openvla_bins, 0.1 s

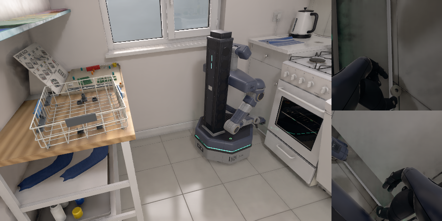R 878 139 1916, 32 70 65, 71 -62 32, 40, tips 15 19 125, 23 74 125, 6 74 125, -10 40 66, -21 39 59. L 909 125 2262, 33 33 89, -90 -16 39, 29, tips 15 -17 124, 15 -77 125, 6 -44 74, -10 -40 66, -21 -39 59. Base. Camera 1328, -6 -86 -50

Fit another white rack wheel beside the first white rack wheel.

128 128 128 128 128 128 107 128 128 128 128 128 128 128 128 128 128 128 128 128 128 128 128 129 131 128 133 131 77 128 128 128 128 128 128 128 128 128 128 128 128 128 128 128 128 128 128
